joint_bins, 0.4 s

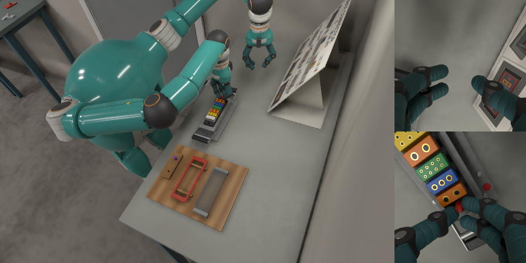R joints 130 9 -73 79 102 -91 -61, 351 198 63, -1 0 -100, -94 35 1, 1, tips 0 -10 145, 12 10 146, -12 7 145. L joints 135 100 -94 115 -68 94 67, 418 342 127, 0 0 -100, 91 42 0, 25, tips 0 21 145, 12 -21 147, -12 -21 146. Torso joints 406. Base. Camera 785 -373 793, -45 42 -79, 80 58 -15

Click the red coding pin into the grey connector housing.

126 127 129 123 131 126 124 1 128 128 129 128 129 128 128 127 128 128 128 128 128 128 128 128 52 128 128 128 128 128 128 128 128 128 128 128 128 128
